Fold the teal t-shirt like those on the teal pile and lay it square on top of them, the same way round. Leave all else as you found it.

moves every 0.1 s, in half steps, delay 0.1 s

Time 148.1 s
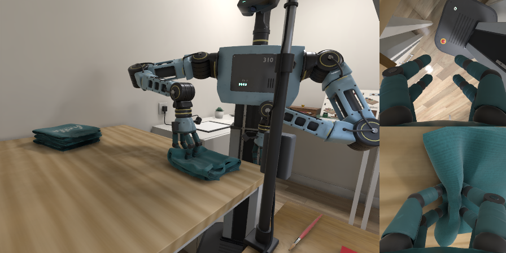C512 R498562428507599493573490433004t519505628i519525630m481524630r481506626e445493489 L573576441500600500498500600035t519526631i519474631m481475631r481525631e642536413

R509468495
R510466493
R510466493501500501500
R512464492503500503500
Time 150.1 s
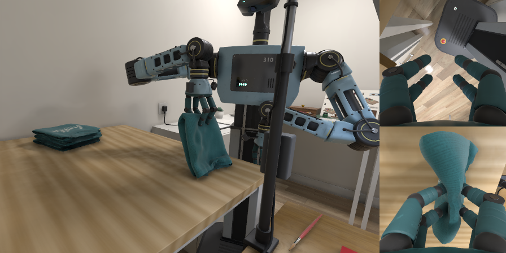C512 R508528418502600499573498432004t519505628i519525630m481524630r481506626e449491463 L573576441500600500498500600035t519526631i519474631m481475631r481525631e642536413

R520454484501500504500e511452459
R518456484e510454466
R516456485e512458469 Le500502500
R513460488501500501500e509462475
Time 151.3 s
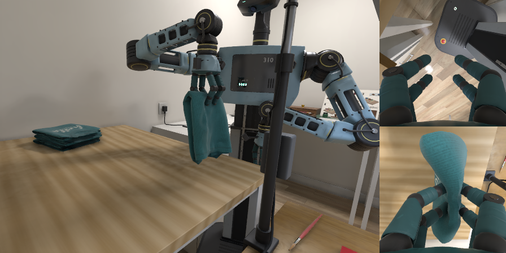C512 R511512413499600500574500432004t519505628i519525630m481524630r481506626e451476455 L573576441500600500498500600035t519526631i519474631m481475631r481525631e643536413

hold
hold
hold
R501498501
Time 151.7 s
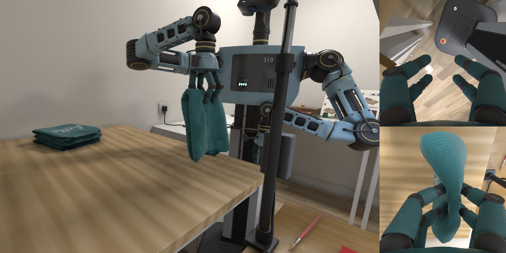C512 R510511413499600500574500432004t519505628i519525630m481524630r481506626e451476456 L573576441500600500498500600035t519526631i519474631m481475631r481525631e643536413

hold
hold
hold
hold
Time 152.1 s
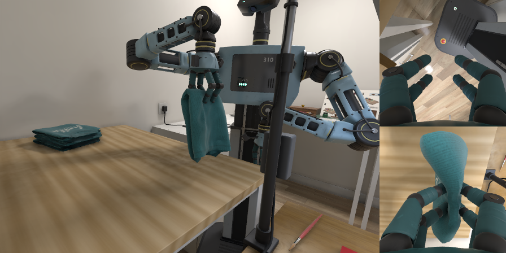C512 R510511413499600500574501432004t519505628i519525630m481524630r481506626e451476456 L573576441500600500498500600035t519526631i519474631m481475631r481525631e643536413

hold
hold
R500494503500508500500
R496492504500514500500
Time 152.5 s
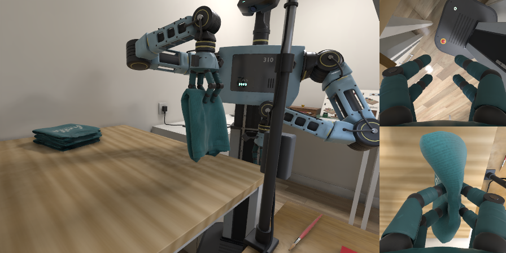C512 R510511413499600500574500432004t519505628i519525630m481524630r481506626e451476456 L573576441500600500498500600035t519526631i519474631m481475631r481525631e643536413

R493490507500520500500
R488492508500522500500
R487496509500524500500
R484496509500524500500
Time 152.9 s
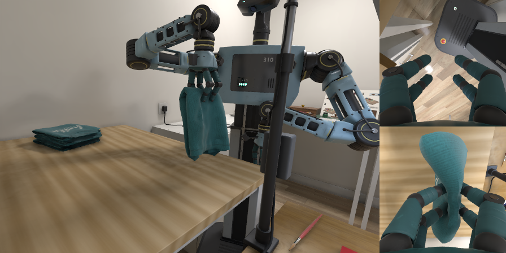C512 R509509413500600500566500425004t518505628i519525630m481524630r481506626e450475458 L573576441500600500498500600035t519526631i519474631m481475631r481525631e643536413

R483498511500526500500
R481498512500526500500
R480498513501528501500
R480498513501530501500
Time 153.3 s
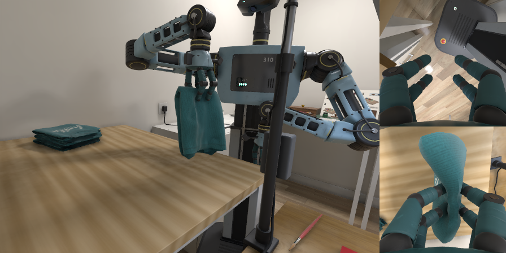C512 R506509415500600500557500418004t518505628i519525630m481524630r481506626e449475461 L573576441500600500498500600035t519526631i519474631m481475631r481525631e643536413

R477498513501532501500
R475498515500532500500e490494531
R473500515500534500500
R471500516500536500500
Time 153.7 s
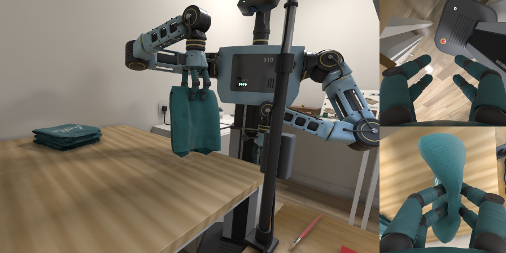C512 R502509417500600501541501409004t518505628i519525630m481524630r481506626e447475466 L573576441500600500498500600035t519526631i519474631m481475631r481525631e643536413

R468498516500538500500
R467498517500538500500r500527476
R467498517500538500500
R465498519500540503500
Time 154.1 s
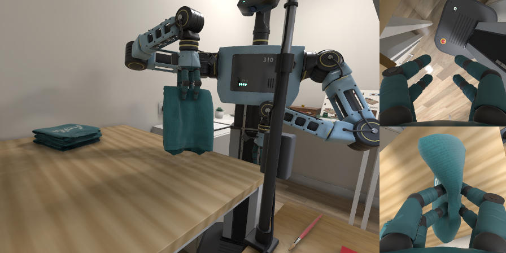C512 R497509419500600500524500403003t518505628i519525630m481524630r481506626e446475471 L573576441500600500498500600035t519526631i519474631m481475631r481525631e643536413

R464498517500540503500
R463498518501542501500
R461498517500542500500
R460500518500542500500
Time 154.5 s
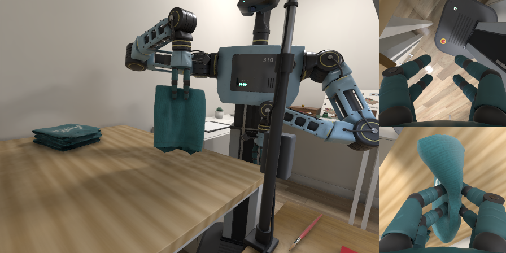C512 R491509422500600501500501400003t518505628i519525630m481524630r481506626e444476479 L573576441500600500498500600035t519526631i519474631m481475631r481525631e643536413

R460500518500542500500m500461479
R460498518501542501500
R461498517501544501500
R461498517500544503500
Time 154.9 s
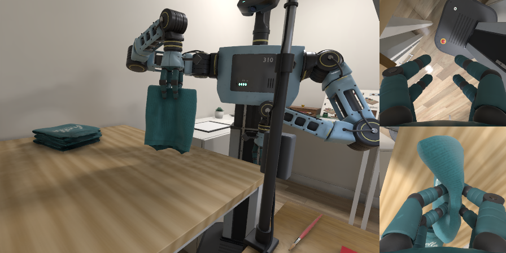C512 R484509424500600501477501403003t517506628i519525630m481525630r481507626e444476485 L573576441500600500498500600035t519526631i519474631m481475631r481525631e643536413

R463498516499542501500
R463498516499542501500
R463498516500540500500
R463498516501540501500
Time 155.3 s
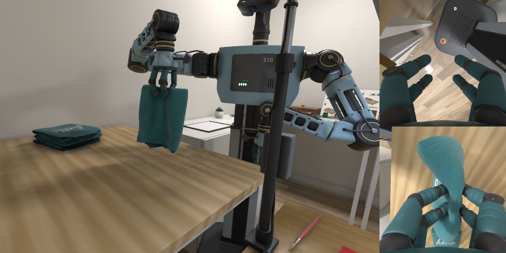C512 R478509426500600500458500409003t517506628i519525630m481525631r481507626e444477490 L573576441500600500498500600035t519526631i519474631m481475631r481525631e643536413

R464498514501540501500
R463498513501540501500
R463498513500540500500
R461498514499542501500
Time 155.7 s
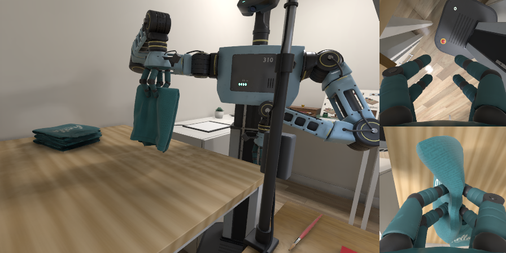C512 R472509428500600501440501420003t517506628i519525630m481525631r481507626e444477495 L573576441500600500498500600035t519526631i519474631m481475631r481525631e643536413

R461500514499542501500
R458500514500542503500
R458498514501542501500
R457498513501542501500
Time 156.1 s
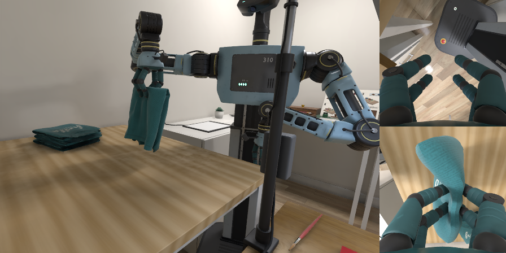C512 R465509430500600500422500438002t517506627i519525630m481525631r481507625e445478501 L573576441500600500498500600035t519526631i519474631m481475631r481525631e643536413

R457498513500542500500
R457500513500542500500
R458500514500542500500
R458500514500542503500
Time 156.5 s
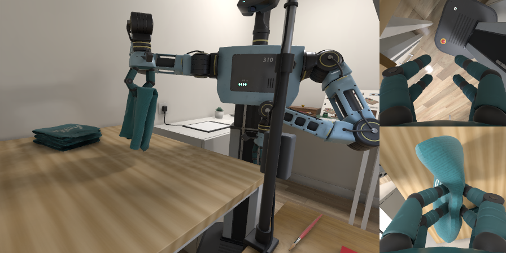C512 R458509432501600501411501455002t517506627i519525630m481525631r481507625e445478503 L573576441500600500498500600035t519526631i519474631m481475631r481525631e643536413

R457498513500540503500
R457498513500540503500
R459498511500540500500
R460498513500540500500
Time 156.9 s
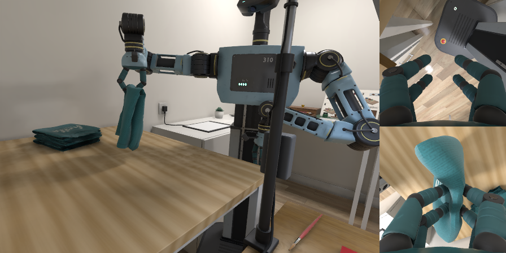C512 R451510434500600500403500475002t517506627i519524630m481525631r481507625e446478506 L573576441500600500498500600035t519526631i519474631m481475631r481525631e643536413

R463498510500538500500
R464498511501536501500
R466500510500534503500
R469500510500534503500
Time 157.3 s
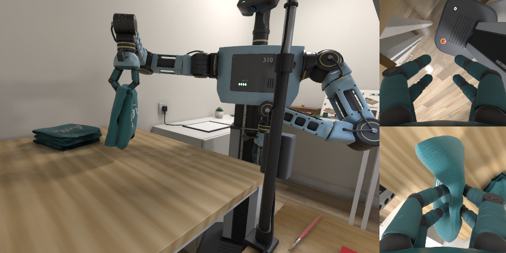C512 R444510436501600501400501498002t517506627i519524630m481525631r481508625e447478508 L573576441500600500498500600035t519526631i519474631m481475631r481525631e643536413

R471498510499532501500
R473498509500532500500
R477498508500530500500
R479498506500528500500
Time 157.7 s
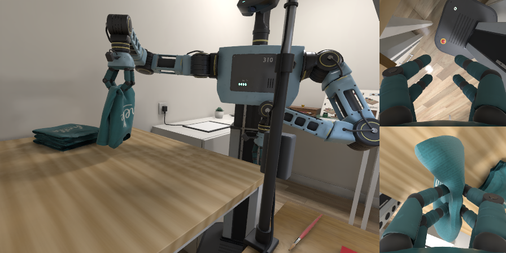C512 R439510437500600500401500514002t517506627i519524630m481525631r481508625e447478509 L573576441500600500498500600035t519526631i519474631m481475631r481525631e643536413

R481498506500526500500
R481498506499524501500
R481498506500524503500
R484498507501522501500
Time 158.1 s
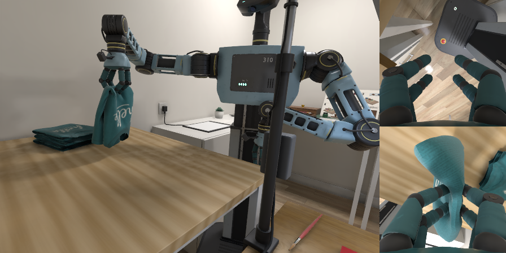C512 R436510437501600500404501528002t517506627i519524630m481525631r481508625e447478509 L573576441500600500498500600035t519526631i519474631m481475631r481525631e643536413

R486498505500522500500
R488498505500520500500
hold
R497496503
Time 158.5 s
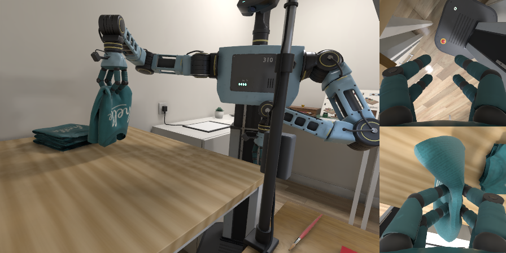C512 R433510438501600500408501539002t517506627i519524630m481525631r481508625e447478510 L573576441500600500498500600035t519526631i519474631m481475631r481525631e643536413

hold
hold
hold
hold
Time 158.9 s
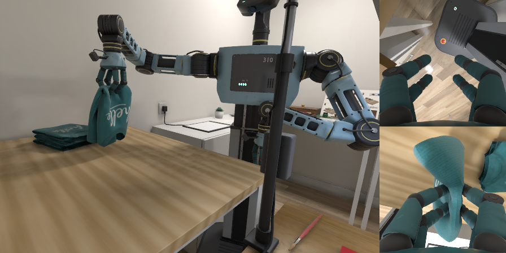C512 R432510438500600500409500542002t517506627i519524630m481525631r481508625e447478510 L573576441500600500498500600035t519526631i519474631m481475631r481525631e643536413

hold
hold
hold
hold
R503498503500502500500
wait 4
R503498500
hold
R498500504
R490504510
R478508515
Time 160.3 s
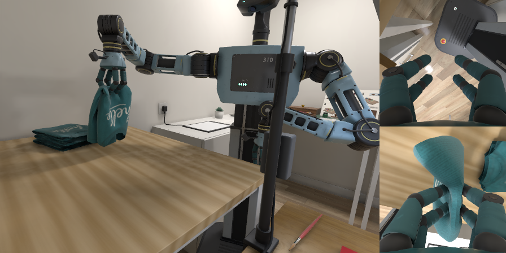C512 R432510439500600500409500542002t517506627i519524630m481525631r481508625e447478510 L573576441500600500498500600035t519526631i519474631m481475631r481525631e643536413

R472510517e501506510
R471512519e501506510
R472510517500500503500e503508509
R472510517
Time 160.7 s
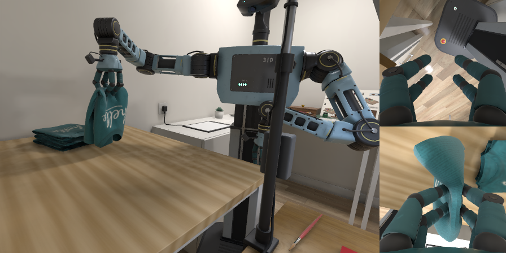C512 R427512441501600500409500542002t517506627i519524630m481525631r481508625e448479511 L573576441500600500498500600035t519526631i519474631m481475631r481525631e643536413

R471510519
R471508519
R471508519501500501500
R470506517
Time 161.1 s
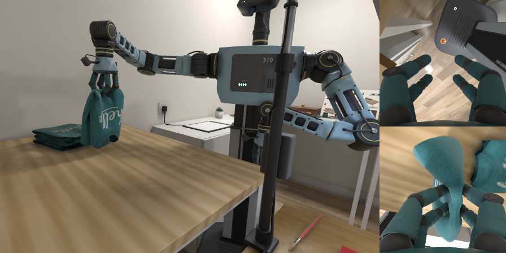C512 R422514444500600500409500542002t517506627i519524630m481525631r481508625e448479513 L573576441500600500498500600035t519526631i519474631m481475631r481525631e643536413

R470506517
R470504517
R471504519501500504500
R471502519
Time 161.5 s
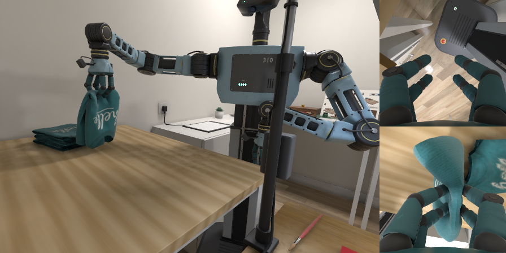C512 R417515446499600501409499542002t517506627i519524630m481525631r481508625e449479513 L573576441500600500498500600035t519526631i519474631m481475631r481525631e643536413

R470502517501502504500
R468500519501502504500
R468502519501502504500
R468500519503500506500
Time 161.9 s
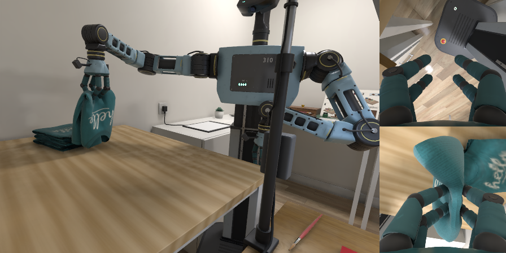C512 R412515449498600501409497542002t517506627i519524630m481525631r481508625e449479513 L573576441500600500498500600035t519526631i519474631m481475631r481525631e643536413

R470500517503500506500
R470500517503500506500
R472502517503500506500
R471502519503500506500
